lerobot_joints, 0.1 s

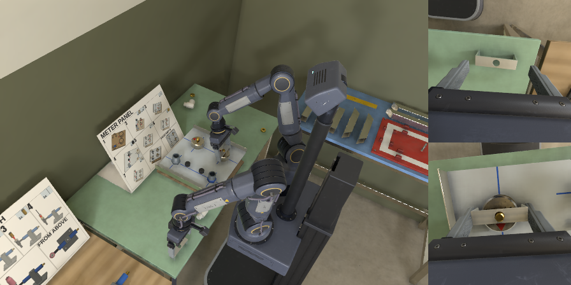R joints -38 29 -21 109 -3 67 22, 337 -98 83, -31 0 -95, 1 100 0, 85. L joints 46 -5 10 125 -20 50 -24, 258 394 80, 0 0 -100, 0 100 0, 102. Torso joints 480. Base. Camera -79 997 1296, 28 -65 -70, -87 -48 10
{"right_j1.pos": -37.9, "right_j2.pos": 29.1, "right_j3.pos": -21.0, "right_j4.pos": 109.2, "right_j5.pos": -2.8, "right_j6.pos": 67.0, "right_j7.pos": 22.5, "right_grip.pos": 77, "left_j1.pos": 45.6, "left_j2.pos": -5.3, "left_j3.pos": 9.8, "left_j4.pos": 125.1, "left_j5.pos": -20.0, "left_j6.pos": 49.7, "left_j7.pos": -24.3, "left_grip.pos": 93, "t1.pos": 480.2, "forward.pos": 0.0, "left.pos": 0.0, "turn_left.pos": 0.0}

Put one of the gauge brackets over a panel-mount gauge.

{"right_j1.pos": -37.8, "right_j2.pos": 29.1, "right_j3.pos": -21.0, "right_j4.pos": 109.1, "right_j5.pos": -2.8, "right_j6.pos": 67.0, "right_j7.pos": 22.4, "right_grip.pos": 91, "left_j1.pos": 45.6, "left_j2.pos": -5.3, "left_j3.pos": 9.8, "left_j4.pos": 125.1, "left_j5.pos": -20.0, "left_j6.pos": 49.7, "left_j7.pos": -24.3, "left_grip.pos": 93, "t1.pos": 480.2, "forward.pos": 0.0, "left.pos": 0.0, "turn_left.pos": 0.0}
